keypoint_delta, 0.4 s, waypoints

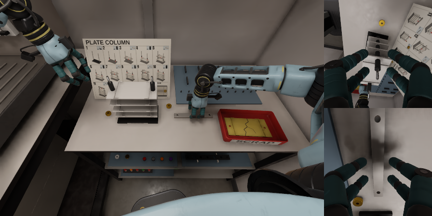R 159 535 375, 0 100 0, 0 0 -100, 36, tips 19 -26 131, 19 26 131, -19 26 131, -19 -26 131. L -279 304 367, 25 97 6, -23 0 97, 32, tips 18 24 131, 19 -24 131, -19 -24 131, -19 24 131. Base. Camera 575, 0 80 60, 100 0 0

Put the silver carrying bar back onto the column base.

R500525500500499470500500531t500511500i500488500m500488500r500511500 L500500500499500505501500496t500500500i500500500m500500500r500500500 B500500500
